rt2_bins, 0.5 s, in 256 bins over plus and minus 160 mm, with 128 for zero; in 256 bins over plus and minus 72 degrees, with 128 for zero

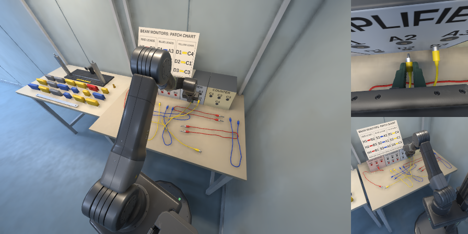R 142 -709 900, 10 -40 -91, -97 -24 0, 12. Base. Head -57 50. Camera -129 -69 1531, 35 -54 -77, -84 -54 0

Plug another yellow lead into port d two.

0 129 128 128 128 128 128 255 128 128 128 128 128
